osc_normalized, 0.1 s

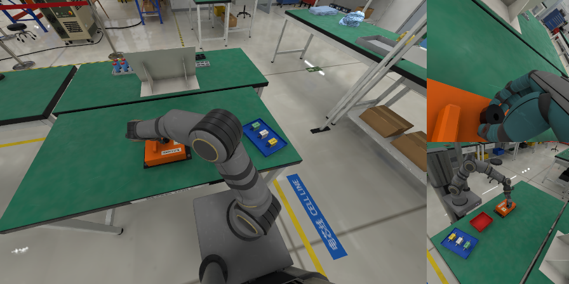R 461 266 76, 0 0 -100, 87 -50 0, 24, tips 13 22 105, 17 58 105, 3 59 105. Base. Head -14 54. Camera 9 142 623, 57 -14 -81, -24 -97 0

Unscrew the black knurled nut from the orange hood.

[-0.008, 0.002, 0.000, -0.003, 0.001, 0.332, 0.79, 0.000, 0.000, 0.000, 0.000, 0.000, 0.000, 0.000, 0.000, 0.000, 0.000, 0.000, 0.000, 0.000, 0.000]
